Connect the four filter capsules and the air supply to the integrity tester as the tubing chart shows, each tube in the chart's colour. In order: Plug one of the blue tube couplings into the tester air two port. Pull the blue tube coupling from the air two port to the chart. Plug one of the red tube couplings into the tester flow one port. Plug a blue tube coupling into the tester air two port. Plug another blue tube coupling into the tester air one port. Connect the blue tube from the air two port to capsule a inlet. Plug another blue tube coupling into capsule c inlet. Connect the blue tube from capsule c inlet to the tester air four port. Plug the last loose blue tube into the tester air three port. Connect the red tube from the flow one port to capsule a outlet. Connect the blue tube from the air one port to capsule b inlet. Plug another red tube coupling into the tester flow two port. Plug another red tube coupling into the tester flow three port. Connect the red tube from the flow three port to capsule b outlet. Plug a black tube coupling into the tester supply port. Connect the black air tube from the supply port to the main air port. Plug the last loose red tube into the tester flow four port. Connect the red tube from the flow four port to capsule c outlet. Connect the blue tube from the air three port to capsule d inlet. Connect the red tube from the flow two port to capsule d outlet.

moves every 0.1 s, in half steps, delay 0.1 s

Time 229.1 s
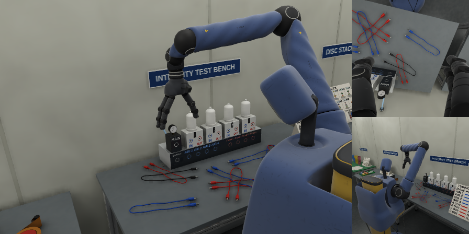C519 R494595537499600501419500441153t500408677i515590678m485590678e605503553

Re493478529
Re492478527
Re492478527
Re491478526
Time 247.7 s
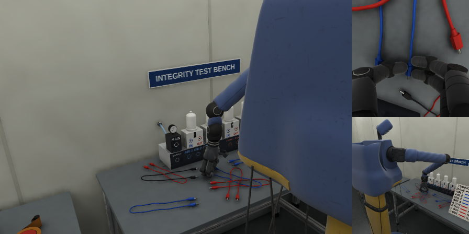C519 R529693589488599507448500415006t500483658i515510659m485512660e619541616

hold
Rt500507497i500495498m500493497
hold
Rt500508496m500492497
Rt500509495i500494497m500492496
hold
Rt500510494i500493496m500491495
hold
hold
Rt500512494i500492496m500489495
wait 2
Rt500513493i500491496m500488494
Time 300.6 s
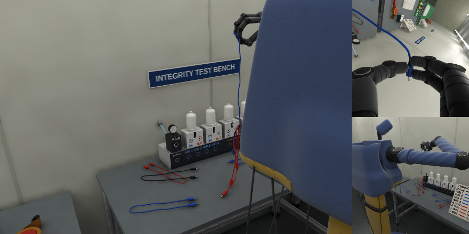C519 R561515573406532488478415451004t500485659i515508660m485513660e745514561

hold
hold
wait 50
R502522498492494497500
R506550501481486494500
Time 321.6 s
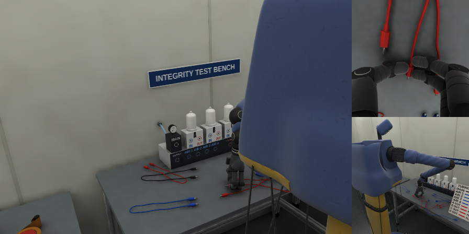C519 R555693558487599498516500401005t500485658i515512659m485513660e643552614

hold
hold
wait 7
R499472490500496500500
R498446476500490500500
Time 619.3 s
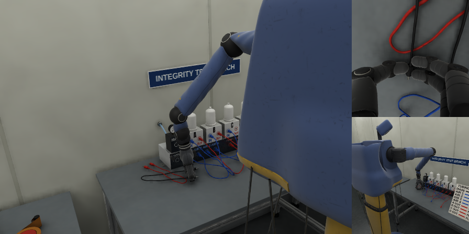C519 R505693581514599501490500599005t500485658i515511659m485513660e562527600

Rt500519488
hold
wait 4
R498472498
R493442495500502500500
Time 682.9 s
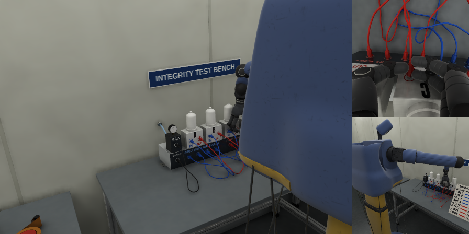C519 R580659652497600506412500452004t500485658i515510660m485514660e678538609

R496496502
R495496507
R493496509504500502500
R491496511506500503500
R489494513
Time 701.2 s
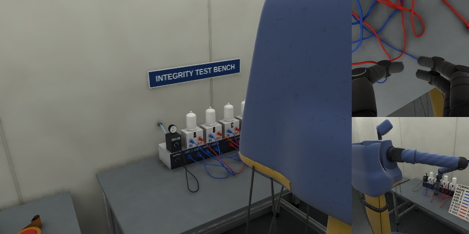C519 R597671600493598484593501464024t500476659i515523660m485522660e696535601

R507510465504416500500e462502518
R507510465502416500500e462500518
R507508465502418500500e467500515
R507510465502424500500
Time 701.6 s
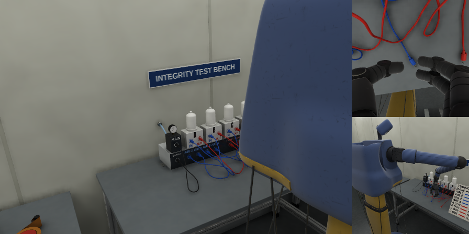C519 R598673593503599485597501524024t500476659i515523660m485522660e689535605

R507508469502432500500
R504506478502448500500
R502504484502464500500
R503500490500482500500
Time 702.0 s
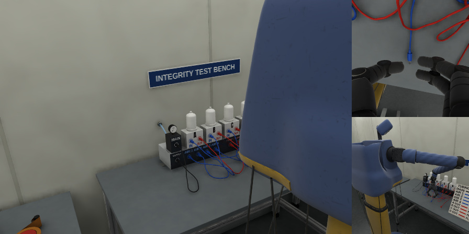C519 R600675587510599490574500567024t500476659i515523660m485522660e683537607

hold
hold
hold
hold
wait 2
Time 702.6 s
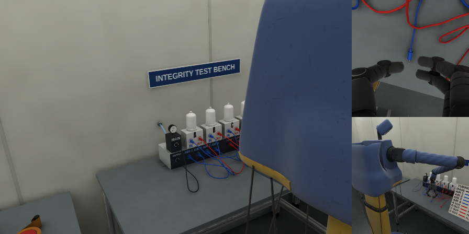C519 R600676586510599490568500573024t500476659i515523660m485522660e683537607

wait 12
R500520496
R500544496
R500558496500502500500
R498558496e488528499
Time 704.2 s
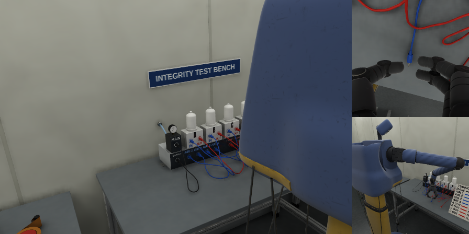C519 R600682586511599490568500573024t500476659i515523660m485522660e682540607

R500550496e488524499
R500536496e494518499
R500524496502500502500e498512498
R500514498
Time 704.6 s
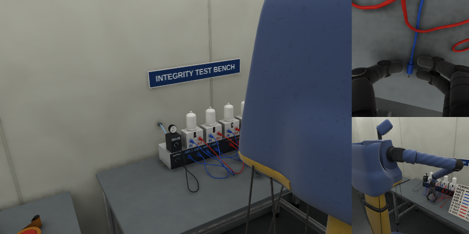C519 R600692586511599490569500572024t500476659i515523660m485522660e678545608

R500504498
hold
hold
Rt500506500i500497502m500495500
hold
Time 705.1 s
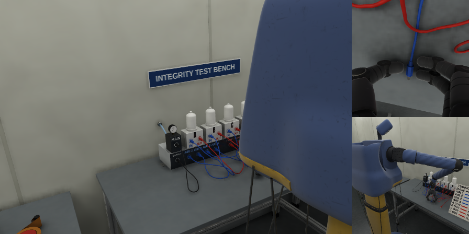C519 R600693586510599491569500572024t500476659i515522659m485522660e678545608

Ri500497502m500495500
Rt500503500i500497502m500495500
Rt500503500i500496501m500495500
Rt500503500m500495500
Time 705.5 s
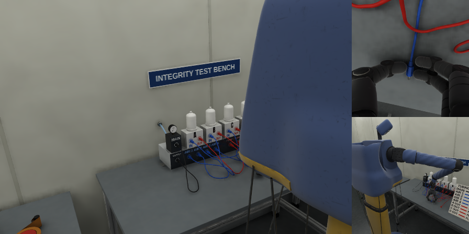C519 R600693586510599491569500572013t500482659i515518659m485517660e678545607

Rt500498500i500496502m500499500
Ri500497501
Ri500496501
Ri500496501
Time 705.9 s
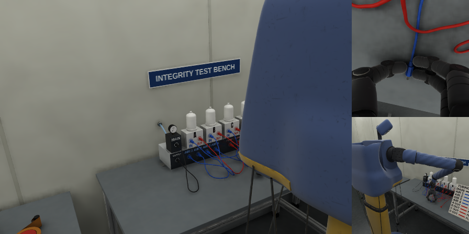C519 R600693586510599491569500572010t500481659i515513659m485514661e678545607

hold
Rt500505498i500499500m500497498
Rt500512494i500494497m500491495
Rt500519489i500489493m500485492
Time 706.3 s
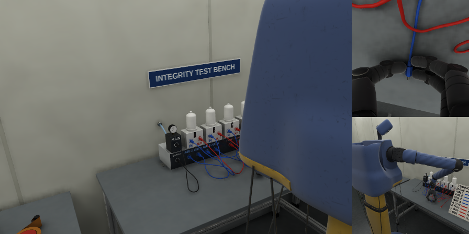C519 R600693586510599491569500572009t500481659i515510659m485514660e678545607

Rt500519488i500487492m500484491
Rt500518489
Ri500486493
hold
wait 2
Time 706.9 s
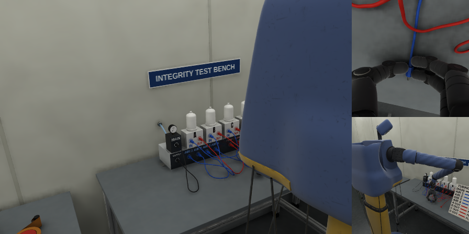C519 R600693586510599491569500572005t500485658i515510658m485513659e678545607

hold
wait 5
R500470496500504500500
R504440496500512500500
R515416493500536500500
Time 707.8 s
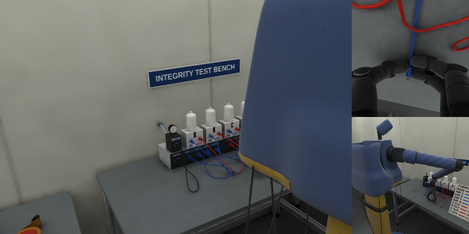C519 R600690586509599491571500571004t500485658i515510659m485513659e679545607

R529410487500562500500
R535412485502578500500
R537418486500584500500e587456462
R535422491500586500500
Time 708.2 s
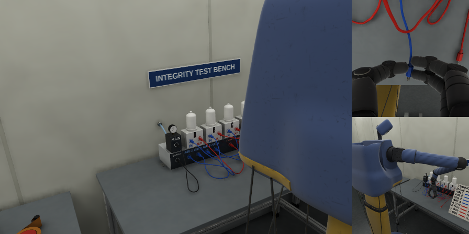C519 R606672584504599489594500533004t500485658i515510659m485513659e694537603

R532424499502586500500
R530424503502586498500
R529426509500584498500
R524432522500584498500
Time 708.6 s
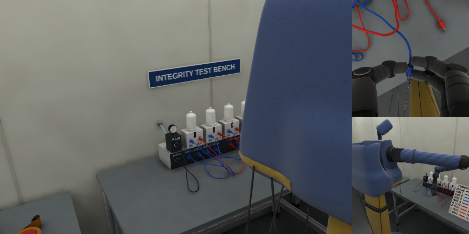C519 R613657584497599490596500471004t500485658i515510659m485513659e711529594

R521440532502584498500
R514448547502584498500e536474473
R508454562502584498500
R501466578500582498500
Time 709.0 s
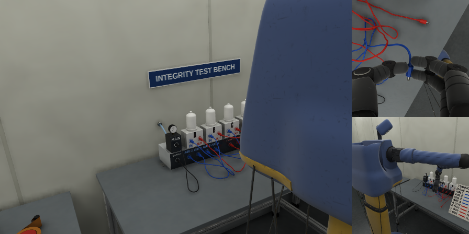C519 R617645593492600495562500421004t500485658i515510659m485513659e722523586

R496476589500584496500
R489488597502584496500
R481496600502584496500
R477506595502584496500e457504534
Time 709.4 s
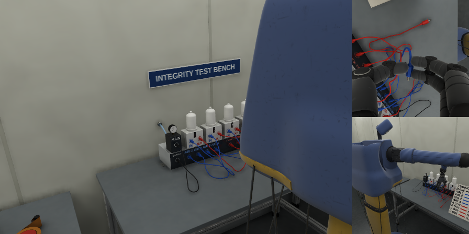C519 R615642613492600499506500400004t500485658i515510659m485513659e720522587

R472512591502584496500e451508537
R466522588502584498500e443512540
R465530580500582498500e440514540
R463532576500578498500
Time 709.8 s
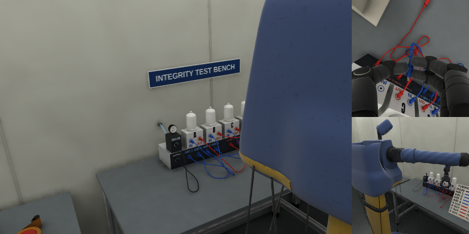C519 R609646632495600502447499415004t500485658i515510659m485513659e710523595

R463534572502570498500
R466534564502548498500
R471530553502528498500
R474524545502512500500
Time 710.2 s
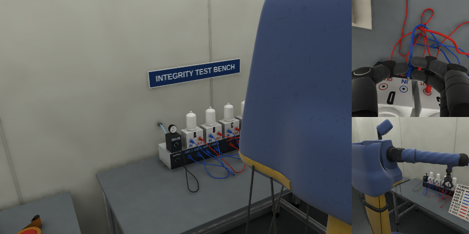C519 R602653648497600503416499445004t500485658i515510659m485513659e697528602

R479520534502504500500
R488510517
Rt500517490i500487493m500484492
R500496498t500514492i500489495m500487494
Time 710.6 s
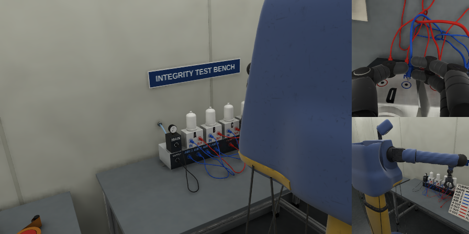C519 R599657654498600503414500449004t500485658i515510659m485513659e689530606

Rt500513492i500490495m500488494
R498498498502500502500m500487494
R495498509506500503500t500514492
R494500519509500505500
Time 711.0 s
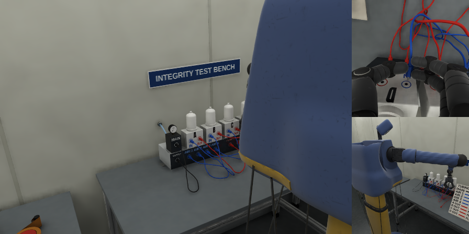C519 R598657654497600504414500449005t500484658i515510659m485512660e689530606

R496502516506500503500
R497502508
R496502504
R496502502
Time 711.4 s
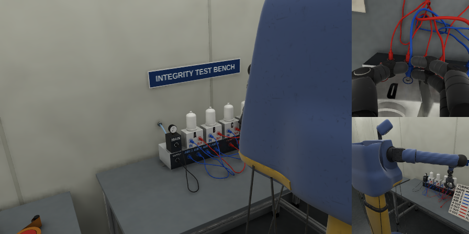C519 R597658658495600507414500448004t500484658i515510659m485512661e690531605

R496500502
R496500502
R496498500
R496498500t500515491i500488494m500486493
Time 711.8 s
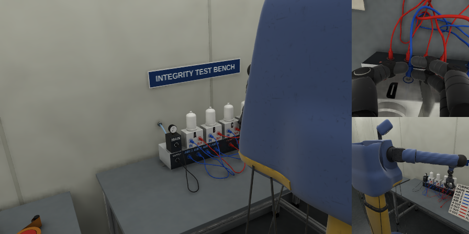C519 R597659659495600508414500448004t500485658i515510660m485512661e689532606

R496496502t500517490i500487493m500485492
R496496504t500519488i500485491m500483490
Ri500485491
hold
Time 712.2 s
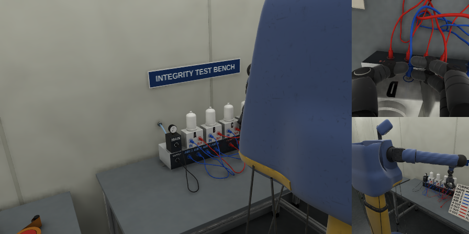C519 R596659660495600508414500448004t500485659i515510660m485512660e688532606

Rt500520487
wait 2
R496496502
R495496507
R493496509e485496507
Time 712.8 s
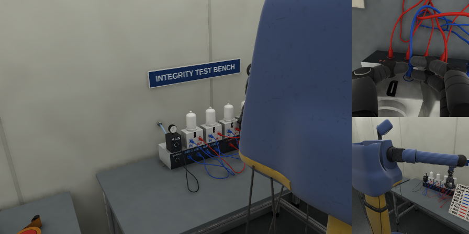C519 R596659660495600507414500448004t500485659i515510660m485512661e688532606

R491496513
R489494515
R489494515
R491496511
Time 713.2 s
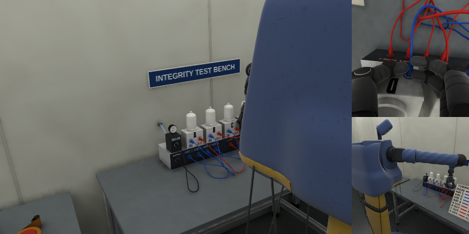C519 R596659662495600507414500448004t500485659i515510660m485512660e686531607

hold
hold
R496496502
R501496494
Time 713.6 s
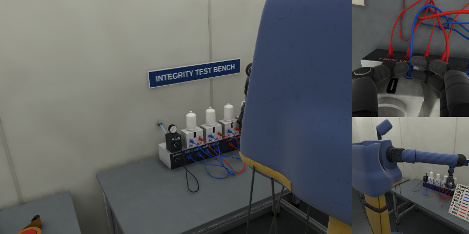C519 R596659662495600507414500448004t500485659i515510659m485512660e686531607

R501496492
hold
hold
Rt500519487
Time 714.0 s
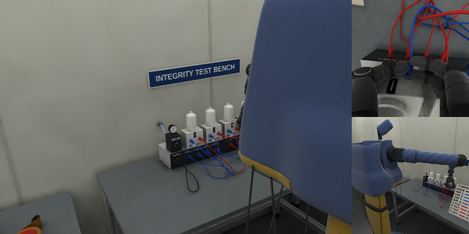C519 R596659662495600508414500448004t500485659i515510659m485512660e687531607

R498496496t500514491i500491494m500488493
Rt500503497i500502498m500499497
Rt500495500i500509500m500507499
R500496496t500493501i500510501m500508500
Rt500493501i500510502m500508501
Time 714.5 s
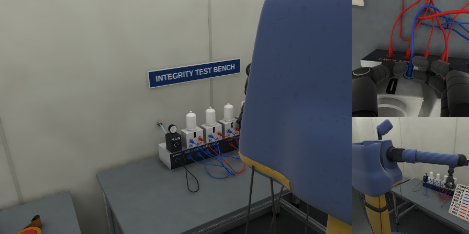C519 R596659661495600507414500448010t500482658i515514659m485515659e687531607

Rt500496500i500504501m500504501
Rt500499499m500501500
R500490496t500498500i500502500m500502500
R505468489500498500500
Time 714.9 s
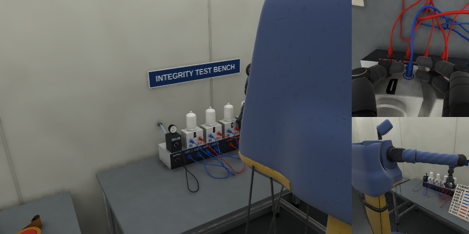C519 R596659661495600507414500448021t500477658i515521660m485521660e687531607

R512448479502490500500t500499500
R524458462502462500500
R535486446500432500500
R541508444500416500500e548492475
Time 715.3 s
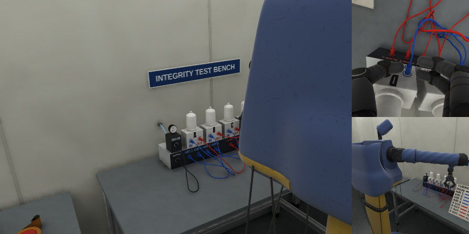C519 R599652656494600508425500434024t500476658i515523660m485523660e693528604

R541518446500414502500e546492476
R539522446500414502500e542496476
R539522442500412502500e540498476
R539520444500414502500
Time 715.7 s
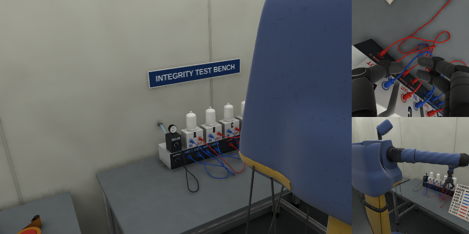C519 R608656645490599503479500402024t500476658i515523660m485523660e703526599

R539520444500414502500
R541522444498414502500
R539522444498412502500
R539522446500414500500
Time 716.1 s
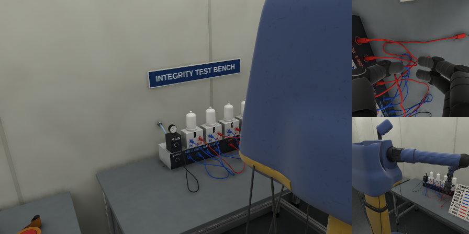C519 R616661633489599496540500409024t500476658i515523660m485523660e710526595

R539522444500414500500e509500493
R537520442498414500500e508494495
R537520444498414500500
R537520446498414500500
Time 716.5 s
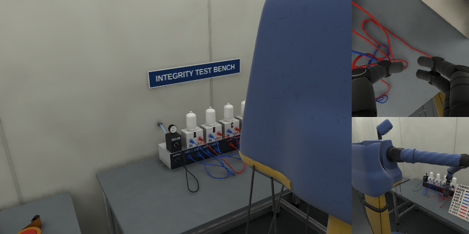C519 R624666622494599490586500450024t500476658i515523660m485523660e713525592

R539522442498412500500
R539522444498412500500
R539522444500414500500
R535520446500420500500e502500498
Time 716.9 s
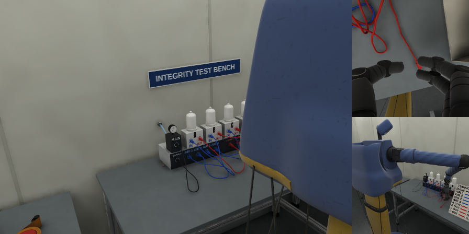C519 R633671611501599487599500512024t500476658i515523660m485523660e715526591

R531518451498428500500
R523512464498444498500
R515508472500462498500
R507502485500480500500
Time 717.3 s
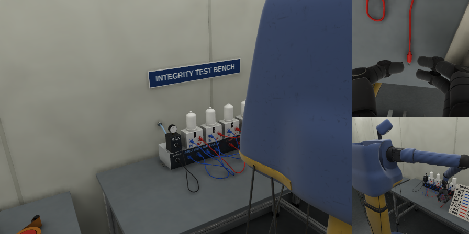C519 R639675602508599488583500555024t500476658i515523660m485523660e716526590

hold
hold
hold
R499520494
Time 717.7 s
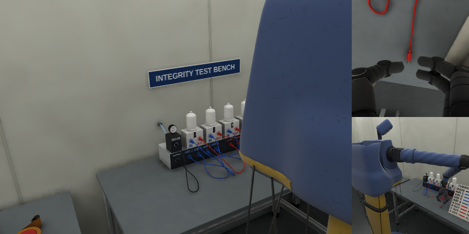C519 R639676601508599489580500560024t500476658i515523660m485523660e716526590

R499542492500502500500
R499558490500504500500
R499558492502504500500
R501550494
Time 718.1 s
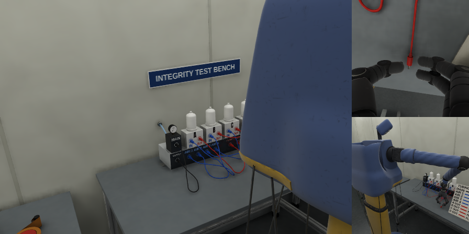C519 R639685600508599488581500559024t500476658i515523660m485523660e713530592

R499536494
R500522498
R500514496
R500506496
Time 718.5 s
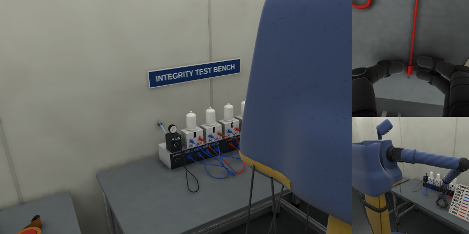C519 R640693600508599489581500558024t500476658i515523660m485523660e710534594

hold
hold
R498498498
R498496500i500501502
R498498500
